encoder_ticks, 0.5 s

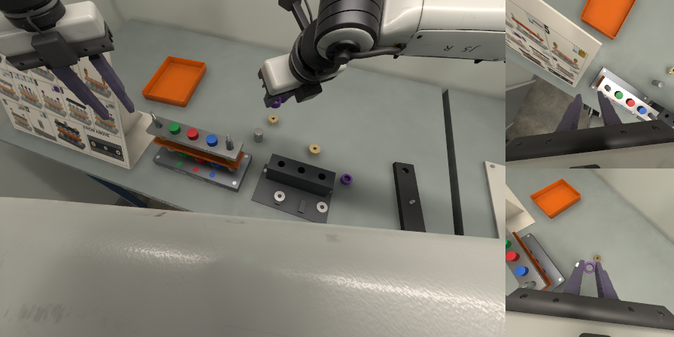R joints 95 28 -95 112 -114 71 62, 501 -16 164, 45 23 -86, 46 -89 1, 27. L joints 110 65 -100 112 -79 94 -107, 412 307 197, 0 -1 -100, 45 -90 1, 39. Torso joints 409. Base. Head 5 62. Camera 134 5 508, 47 4 -88, 9 -100 0
3130,2367,969,3323,756,2851,2751,27,3300,2786,905,3324,1147,3113,834,39,409,0,0,2048,2105,2754

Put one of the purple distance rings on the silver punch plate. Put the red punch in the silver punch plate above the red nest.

3173,2243,1018,3409,798,2914,2844,17,3287,2931,880,3227,1082,3126,595,39,409,0,0,2048,2105,2754
